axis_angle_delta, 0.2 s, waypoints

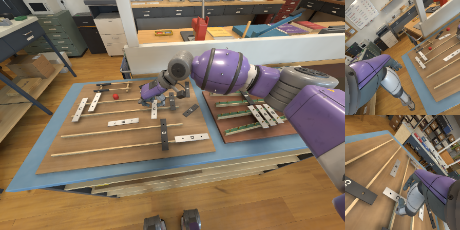R 520 24 41, 17 0 -99, 10 100 2, 16, tips 17 25 107, 17 68 108, 7 44 74, -10 40 66. L 353 444 262, 0 0 -100, -100 0 0, 96, tips 15 12 123, 21 -106 124, 4 -106 125, -13 -107 122. Base. Head -8 52. Camera 171 -10 412, 61 -9 -79, -14 -99 0

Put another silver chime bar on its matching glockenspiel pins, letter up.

right position: 0.0 0.0 -1.6; gripper: 1.6; thumb: 0.0 0.1 0.0; index: 0.0 0.0 0.0; middle: 0.0 0.0 0.0; ring: 0.0 0.0 -0.1
left position: 0.0 0.0 0.0
base: 0.0 0.0 0.0
